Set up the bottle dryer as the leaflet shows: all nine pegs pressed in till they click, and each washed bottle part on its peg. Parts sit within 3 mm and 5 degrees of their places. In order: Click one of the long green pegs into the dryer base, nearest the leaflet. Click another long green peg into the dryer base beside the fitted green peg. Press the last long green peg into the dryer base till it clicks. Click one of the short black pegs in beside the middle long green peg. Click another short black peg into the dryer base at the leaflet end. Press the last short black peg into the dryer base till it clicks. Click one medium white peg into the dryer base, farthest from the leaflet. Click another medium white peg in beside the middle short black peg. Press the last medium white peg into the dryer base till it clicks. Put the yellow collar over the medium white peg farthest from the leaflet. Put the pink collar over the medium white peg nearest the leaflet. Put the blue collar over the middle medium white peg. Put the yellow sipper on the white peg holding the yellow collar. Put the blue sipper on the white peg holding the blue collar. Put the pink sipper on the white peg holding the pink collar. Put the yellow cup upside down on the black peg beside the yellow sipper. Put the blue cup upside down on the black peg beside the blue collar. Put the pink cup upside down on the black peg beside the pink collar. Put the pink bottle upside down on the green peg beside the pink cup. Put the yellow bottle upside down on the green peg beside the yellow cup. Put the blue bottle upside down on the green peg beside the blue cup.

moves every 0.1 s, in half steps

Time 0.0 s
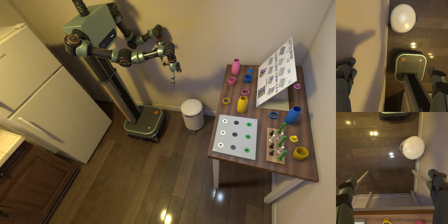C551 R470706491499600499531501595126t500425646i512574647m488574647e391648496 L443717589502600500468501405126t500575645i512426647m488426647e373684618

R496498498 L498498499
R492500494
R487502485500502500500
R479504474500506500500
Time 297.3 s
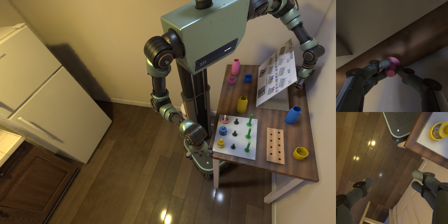C551 R497712336498600501599501516072t500455646i512544646m488544646e452669399 L670732449505600499580497560011t500515645i512489646m488485647e632623501

L486486473
L488486474
L488488474
L486488473
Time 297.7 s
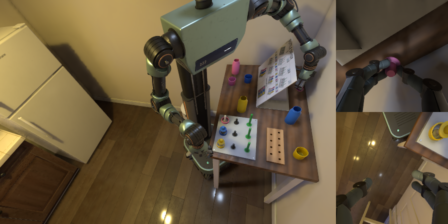C551 R496712336498600501599501516072t500455646i512544646m488544646e452669399 L668730443505600499580497560011t500515645i512489646m488485647e632625501

L486488473500502500500
L486490473500504500500
L486490473500504500500
L486488473
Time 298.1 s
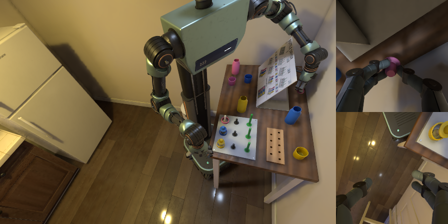C551 R496712336498600501599501516072t500455646i512544646m488544646e452669399 L666728437505600499581497558011t500515645i512489646m488485647e630629499

L487490472502502501500
L487492472502504501500
L487492472500504500500
L487490472500504500500
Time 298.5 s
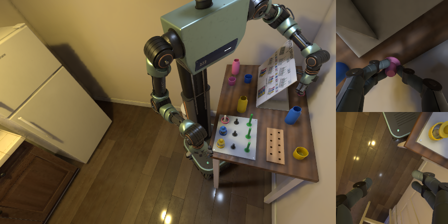C551 R496712336498600501599501516072t500455646i512544646m488544646e452669399 L663726431504600499583497556011t500515645i512489646m488485647e628635497

L487488472500508500500
L486488473500514500500
L484488474500518500500
L485488475502518501500
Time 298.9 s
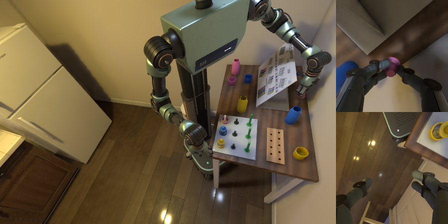C551 R496712336498600501599501516072t500455646i512544646m488544646e452669399 L660724424504600499588497547011t500515645i512489646m488485647e626640494

L486486473502518501500
L486486473501518498500
L485484475501518498500
L487482476500518500500
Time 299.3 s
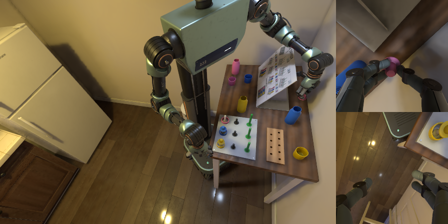C551 R496712336498600501599501516072t500455646i512544646m488544646e452669399 L658721418504600500594496534011t500515645i512489646m488485647e624645490

L486482478502518501500
L488480479502516501500
L489480481500516500500
L489480481501516498500
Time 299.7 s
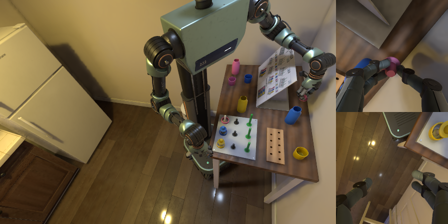C551 R496712336498600501599501516072t500455646i512544646m488544646e452669399 L656717414504600500598496522011t500515645i512489646m488485647e623647487

L487478480501516498500
L486478478500516500500
L486478478500516500500
L486478478501514498500
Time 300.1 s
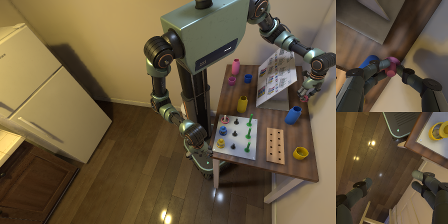C551 R496712336498600501599501516072t500455646i512544646m488544646e452669399 L654713409504600500599496511011t500515645i512489646m488485647e622650484

L486478478501512498500
L488478479499512497500
L488480479499512497500
L491480478501510498500
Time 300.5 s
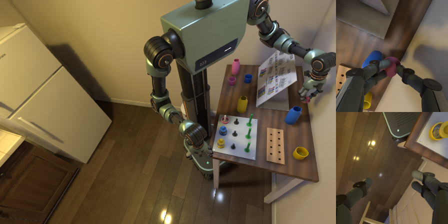C551 R496712336498600501599501516072t500455646i512544646m488544646e452669399 L651709403506600500600494501011t500515645i512489646m488485647e620654479

L489480477501510498500
L487482476500510496500t500489496i500505498
L483484476
L478486476499502497500
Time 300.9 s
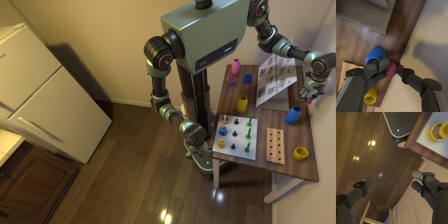C551 R496712336498600501599501516072t500455646i512544646m488544646e452669399 L649705398508600499600492496011t500515645i512489646m488485647e616658473

L477490478497498496500
L477494478498494495500
L477494478498492495500
L477496478497494496500
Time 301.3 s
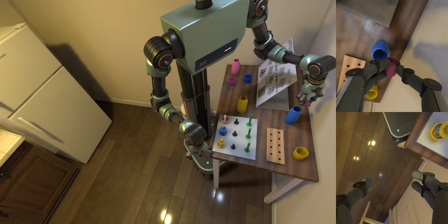C551 R496712336498600501599501516072t500455646i512544646m488544646e452669399 L644704393511599498599489500011t500515645i512489646m488485647e609663467

L477496478497494496500
L478496476498494495500
L479496479498494495500
L483496485497494496500
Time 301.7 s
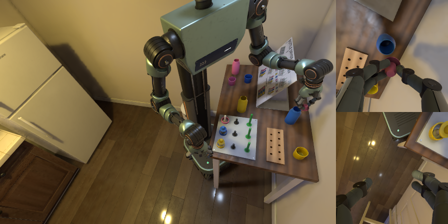C551 R496712336498600501599501516072t500455646i512544646m488544646e452669399 L640704388514599497599486504011t500515645i512489646m488485647e601667461

L487496489
L490496493499498497500
L493498497
L496498498
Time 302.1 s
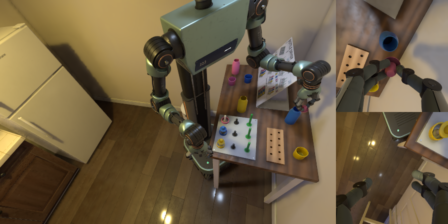C551 R496712336499600501599501516072t500455646i512544646m488544646e452669399 L638703386516599497599484506011t500515645i512489646m488485647e597669458

hold
hold
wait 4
L501500503
hold
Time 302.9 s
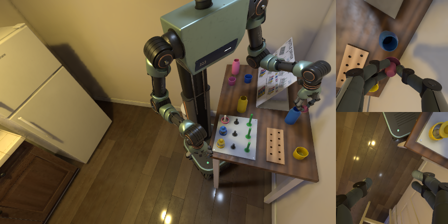C551 R496712336499600501599501516072t500455646i512544646m488544646e452669399 L638704386516599497599484506011t500515645i512489646m488485647e597669458

hold
hold
B500495500
B500483500
B500468500
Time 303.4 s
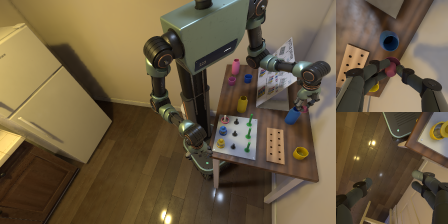C551 R496712335498600501599502516072t500455646i512544646m488544646e450669398 L638704386515599496599485506011t500515645i512489646m488485647e595669456

L488494497 B500455500
B500447499
B501443499
B501448500
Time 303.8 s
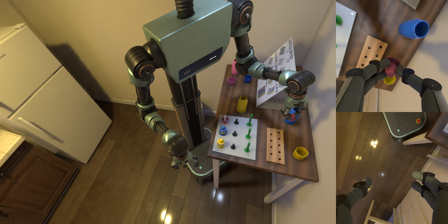C551 R474712323499600501599501516072t500455646i512544646m488544646e430669387 L616703373516599497599484506011t500515645i512489646m488485647e576669445

B500458500
B500473500
B500487500
B497491500
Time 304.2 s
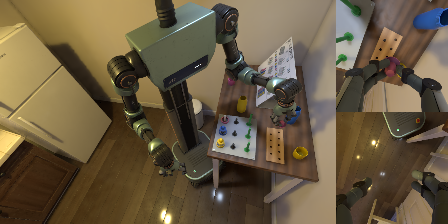C551 R462712316499600501599501516072t500455646i512544646m488544646e420669381 L604703367516599497599484506011t500515645i512489646m488485647e565669440

B491481500
B485466500
B481456499
B480454499
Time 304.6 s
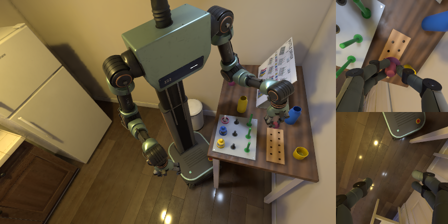C551 R451712317498600501599502516072t500455646i512544646m488544646e405669379 L593704367515599496599485506011t500515645i512489646m488485647e550669438

B482459500
B487470500
B494487500
hold
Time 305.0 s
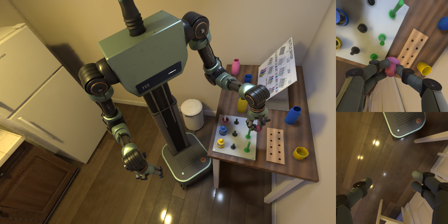C551 R432712314499600501599500516072t500455646i512544646m488544646e392669378 L575703364517599497598483506011t500515645i512489646m488485647e537669437

hold
L502502501499500502500
L487494498
hold
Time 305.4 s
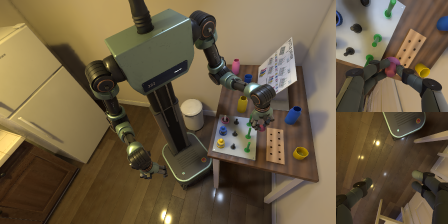C551 R437712315498600501599502516072t500455646i512544646m488544646e392669378 L579704365515599496599485506011t500515645i512489646m488485647e537669437

hold
L499498502
hold
hold
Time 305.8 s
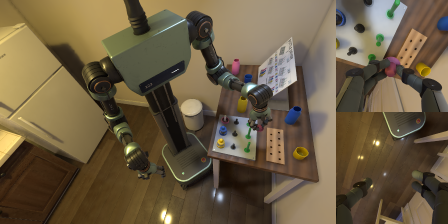C551 R435712315499600501599501516072t500455646i512544646m488544646e392669378 L577703365516599496599485506011t500515645i512489646m488485647e537669437

L496500509499496502500
L483500516499492502500
L477504524499488502500
L472506531498484504500
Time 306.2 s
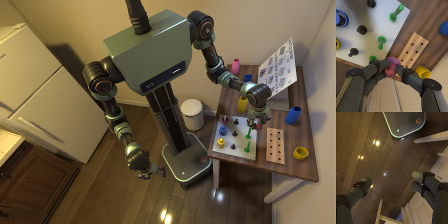C551 R436712315498600501599501516072t500455646i512544646m488544646e392669378 L576704367515599497599486510011t500515645i512489646m488485647e536669440

L469508541498478504500
L466510548497474505500
L464510551497474505500
L464510551497474505500
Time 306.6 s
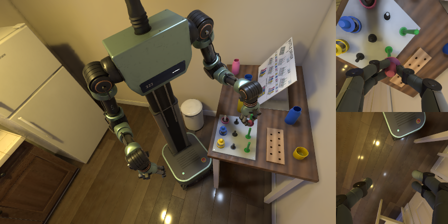C551 R436712315499600501599501516072t500455646i512544646m488544646e392669378 L568707377512599497595490529011t500515645i512489646m488485647e533668451

L462512551497474505500
L463512549499474506500
L465514545499478506500
L463516544498482504500
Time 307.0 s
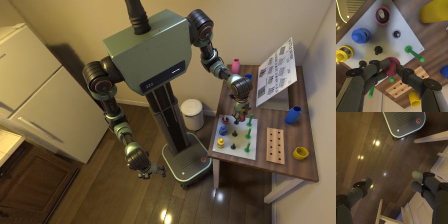C551 R435712315499600501599501516072t500455646i512544646m488544646e392669378 L560710387508600498588494546011t500515645i512489646m488485647e531664464

L462518546498484504500
L460520545500484504500
L459522547501484503500
L461520548499484502500
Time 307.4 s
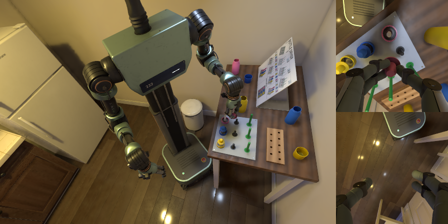C551 R436712315499600501599501516072t500455646i512544646m488544646e392669378 L552714397506600498582496557011t500515645i512489646m488485647e524660474

L464520547498484504500
L468520542500486504500
L476526531501490503500
L485532517500494500500
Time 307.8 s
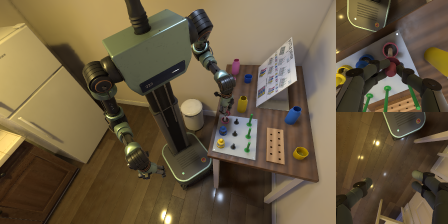C551 R435712315499600501599501516072t500455646i512544646m488544646e392669378 L546718405504600498576498565011t500515645i512489646m488485647e518655482

L492530507
L497520501
L500510500
hold
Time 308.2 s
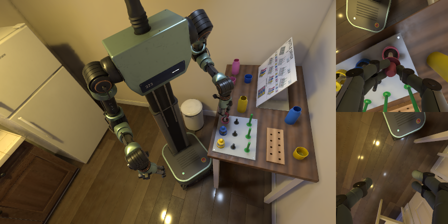C551 R435712315499600501599501516072t500455646i512544646m488544646e392669378 L544724407504600498575498566011t500515645i512489646m488485647e514655482

hold
L499500502
L498502504
L496504503
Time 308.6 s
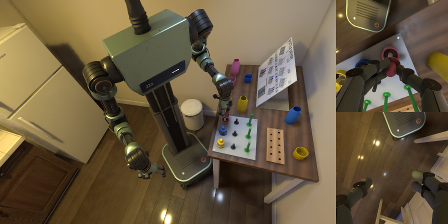C551 R435712315499600501599501516072t500455646i512544646m488544646e392669378 L544725407504600498575498566011t500515645i512489646m488485647e514655482

L496506503
L497506501
L499508502
L500508500
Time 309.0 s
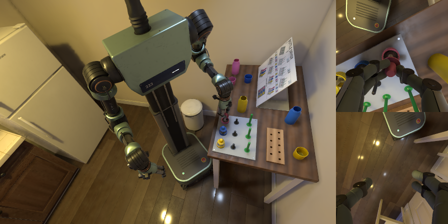C551 R435712315499600501599501516072t500455646i512544646m488544646e392669378 L544726407504600498575498566011t500515645i512489646m488485647e513655481

L499508502
L499508502
L500508500
L500508500
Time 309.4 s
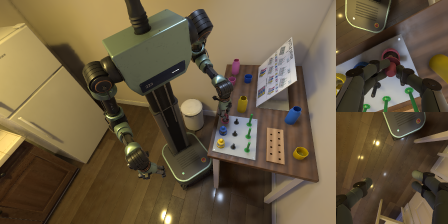C551 R435712315499600501599501516072t500455646i512544646m488544646e392669378 L544728407504600498575498566011t500515645i512489646m488485647e512656481

L500510500
L500510500
L500508500
L499506502
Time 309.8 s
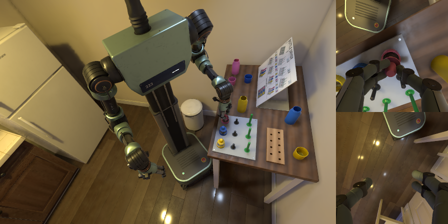C551 R435712315499600501599501516072t500455646i512544646m488544646e392669378 L544731407504600498575498566011t500515645i512489646m488485647e511656480

L499508502
L501508503
L499498502i500504499m500511496
hold
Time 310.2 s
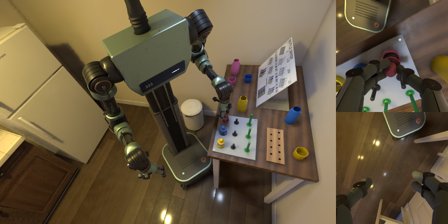C551 R435712315499600501599501516072t500455646i512544646m488544646e392669378 L544731407504600498575498566011t500515645i512489646m488485647e511656480

hold
hold
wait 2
Lt500493497i500503499m500507497
Lt500498500i500501500m500502500
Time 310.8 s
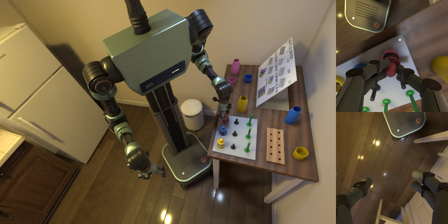C551 R435712315499600501599501516072t500455646i512544646m488544646e392669378 L544731407504600498575498566012t500515645i512488646m488484647e511656480

Lt500501500i500499500m500499500
Lt500502500i500497500m500498500
Lt500503500i500496500m500497500
Lt500505500i500492500m500495500
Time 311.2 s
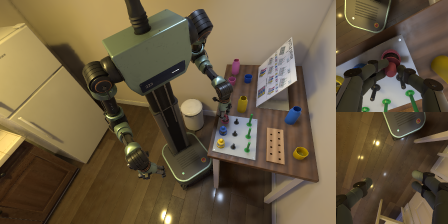C551 R435712315499600501599501516072t500455646i512544646m488544646e392669378 L544731407504600498575498566017t500518646i512485646m488482647e511656480

Lt500512500i500486500m500488500
Lt500510500m500491500
hold
hold
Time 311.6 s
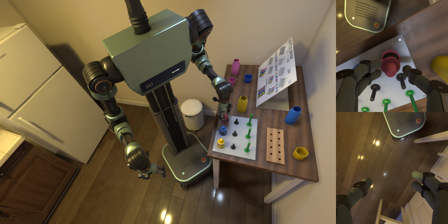C551 R435712315499600501599501516072t500455646i512544646m488544646e392669378 L544731407504600498575498566039t500529646i512472646m488472647e511656480

hold
hold
L500486500
L500472500
L500458500
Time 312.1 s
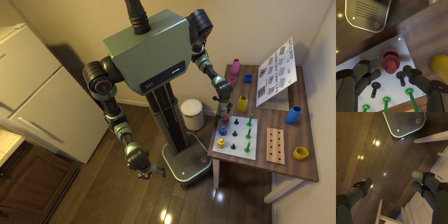C551 R435712315499600501599501516072t500455646i512544646m488544646e392669378 L544728407504600498575498566040t500529646i512472646m488472647e512656481

L504450495t500502500i500498501m500499500
L525450481500502500500i500498501
L546452465499504497500t500504500i500497500m500497500
L557460456499504497500
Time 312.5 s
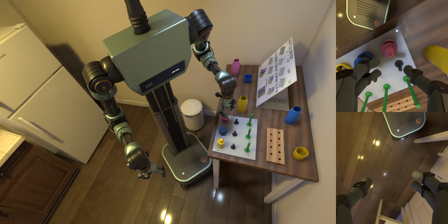C551 R435712315499600501599501516072t500455646i512544646m488544646e392669378 L549718403505600498576497565043t500531646i512470647m488471647e523656480

L561468452501504498500t500503500i500497500m500497500
L562472450501506498500t500502500i500497500m500497500
L559470451499506497500t500503500i500496500m500496500
L557472450499504497500
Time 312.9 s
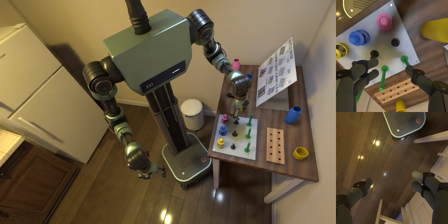C551 R436712315498600501599501516072t500455646i512544646m488544646e392669378 L561712393506600498578496562049t500534646i512468647m488468647e538659470

L560476449501504498500t500503500i500497500m500497500
L562480450502504501500
L565482449501504503500t500503500i500498500m500498500
L564484451t500502500
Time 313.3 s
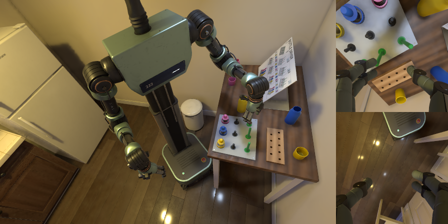C551 R436712315499600501599501516072t500455646i512544646m488544646e392669378 L576707381506600498580496559055t500537646i512464647m488465647e548661456

L566482452499504502500t500502500i500498500m500497500
L561482452501504503500
L562480450501504503500t500502500i500498500m500497500
L560480449i500498500
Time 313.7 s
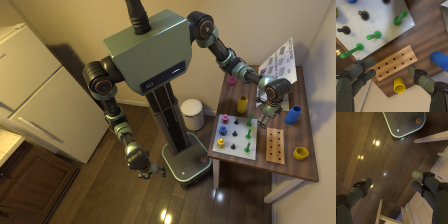C551 R436712315499600501599501516072t500455646i512544646m488544646e392669378 L591703369503600499582498557059t500539646i512463647m488462647e556660441

L561478452500502500500t500502500i500497500m500498500
L562480450502504501500t500502500i500498500
L563480448501504503500t500502500i500498500m500498500
L563480448t500502500
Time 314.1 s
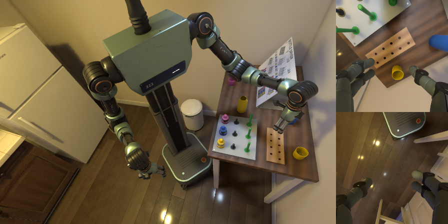C551 R436712315498600501599501516072t500455646i512544646m488544646e392669378 L603700359501600500583499555063t500540646i512461647m488461647e562657424

L563480448500502500500t500502500i500498500m500498500
L565480449502504501500t500502500i500498500
L561480452501504503500t500502500i500498500m500498500
L551484458
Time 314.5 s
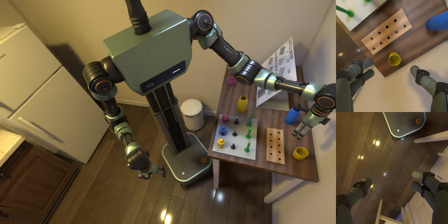C551 R436712315498600501599501516072t500455646i512544646m488544646e392669378 L619695346498600501585501553067t500543646i512459647m488459647e567647406

L541488466500502500500i500498500
L532490475t500501500i500499500
L522490482
L511494492
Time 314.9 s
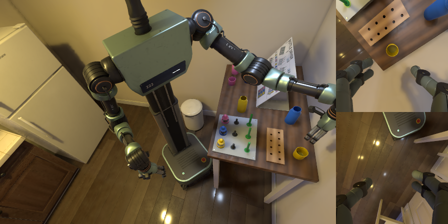C551 R436712315498600501599501516072t500455646i512544646m488544646e392669378 L627694340498600501585501552069t500544646i512457647m488458647e570637396

hold
hold
hold
hold
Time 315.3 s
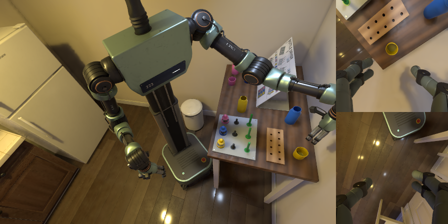C551 R436712315499600501599501516072t500455646i512544646m488544646e392669378 L627694340498600501585501552069t500544646i512457647m488458647e571637396

R497502501 L497500501
R497512501e504514497 L497510501e500508496
R499526502e504530497 L497524501e502524496
R499538502e503542499 L499538502500502500500e502536496
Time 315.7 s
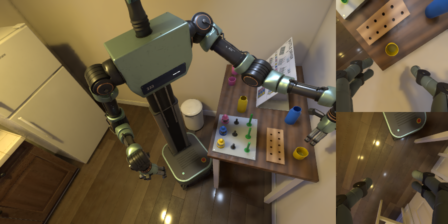C551 R435716315498600501599501516072t500455646i512544646m488544646e392672379 L627698340498600501585501552069t500544646i512457647m488458647e570640396

R500548500e503542499 L499546502e500538496
R499548502e502542501 L496548503500500500500e499538497
R499542502e503542499 L496542503e499538497
R497536501e501540498 L497536501e501536498
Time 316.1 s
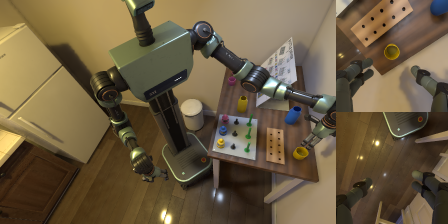C551 R436726315498600501599501516072t500455646i512544646m488544646e392681379 L627708340498600501585501552069t500544646i512457647m488458647e570649395

R497538501e501540498 L497534501e501536498
R497538501e501540498 L496536503e501536498
R499538502e503540499 L498536504e501536498
R499536502e503540499 L499536502e502536496
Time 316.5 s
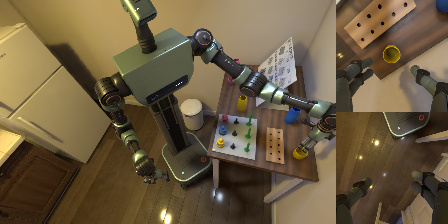C551 R436735315499600501599501516072t500455646i512544646m488544646e392690379 L627717340498600501585501552069t500544646i512457647m488458647e570657396

R499538502e501542498 L499536502e502538496
R497538501e501542498 L497538501e499538497
R497536501e502540496 L497534501e501538498
R499528502e501542494 L496526503e501538498
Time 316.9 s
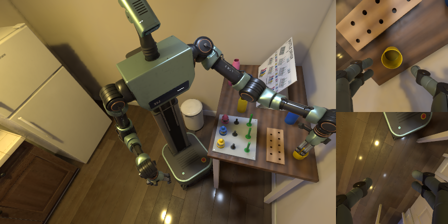C551 R436744315498600501599501516072t500455646i512544646m488544646e392699379 L627725340498600501585501552069t500544646i512457647m488458647e570666395

R499510502
L499500502
hold
hold
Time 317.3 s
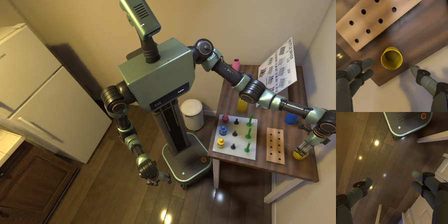C551 R436744315499600501599501516072t500455646i512544646m488544646e392701378 L627726340498600501585501552069t500544646i512457647m488458647e571669396

hold
L496504503
L496512503
L498520504
L498524504
